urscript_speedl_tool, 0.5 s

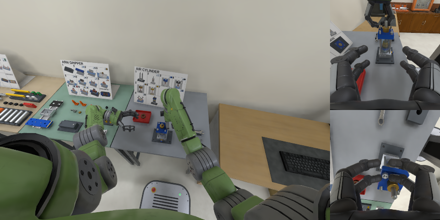R 28 675 381, 1 100 0, 12 0 -99, 13, tips 18 -15 131, 18 14 130, -18 15 130, -18 -15 130. L -192 667 387, 96 26 -14, -14 0 -99, 72, tips 18 44 147, 18 -44 147, -18 -43 147, -18 44 146. Base. Camera 826, 0 81 59, 100 0 0

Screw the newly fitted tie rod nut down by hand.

speedl(in_tool([-0.002, -0.012, 0.000, 0.00, -0.01, -0.67]), a=5) # right
rq_move(225) # right
set_thumb([0.000, 0.000, 0.000]) # right
set_index([0.000, 0.000, 0.000]) # right
set_middle([0.000, 0.000, 0.000]) # right
set_ring([0.000, 0.000, 0.000]) # right
speedl(in_tool([0.000, 0.000, 0.000, 0.00, 0.00, 0.00]), a=5) # left
rq_move(110) # left
set_thumb([0.000, 0.000, 0.000]) # left
set_index([0.000, 0.000, 0.000]) # left
set_middle([0.000, 0.000, 0.000]) # left
set_ring([0.000, 0.000, 0.000]) # left
set_base([0.000, 0.000, 0.000])
